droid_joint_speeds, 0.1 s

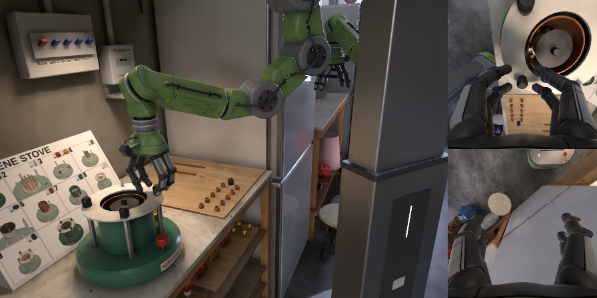R joints 14 -21 88 50 108 162 3, 466 -294 318, 0 0 -100, 0 100 0, 126, tips 18 -74 147, 18 74 147, -18 74 147, -18 -74 147. L joints 87 -14 56 66 128 137 -99, 99 599 192, 0 1 -100, 77 64 0, 36, tips 19 26 147, 18 -25 146, -18 -26 147, -18 26 147. Torso joints 843. Base. Camera -659 726 542, 87 -37 -33, -41 -91 -4

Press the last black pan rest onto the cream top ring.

[0.00, 0.01, -0.01, 0.00, 0.00, 0.00, 0.00, 0.00, 0.000, 0.000, 0.000, 0.000, 0.000, 0.000, 0.000, 0.000, 0.000, 0.000, 0.000, 0.000, -0.16, -0.13, 0.46, -0.10, -0.44, 0.59, -0.03, 0.71, 0.000, 0.000, 0.000, 0.000, 0.000, 0.000, 0.000, 0.000, 0.000, 0.000, 0.000, 0.000, 0.000, 0.000, 0.000, 0.00]
